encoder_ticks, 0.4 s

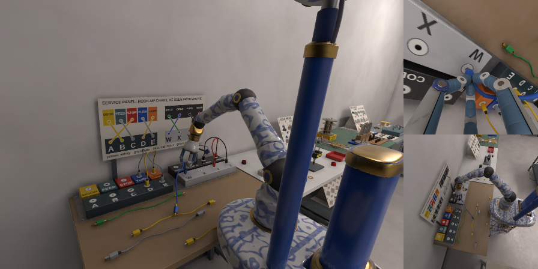R joints 18 47 20 81 2 56 -99, 600 18 92, -3 28 -96, -7 96 28, 5, tips 0 -8 146, 11 6 147, -10 5 147. Torso joints 577. Base. Camera -284 596 611, 76 -58 -30, -59 -81 6
2256,2588,2277,2966,2068,2689,920,5,0,-8,146,11,6,147,-10,5,147,577,0,0,2048

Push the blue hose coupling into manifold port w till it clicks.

2256,2599,2276,2961,2066,2685,916,0,0,-2,143,-2,-1,141,-1,0,141,577,0,0,2048
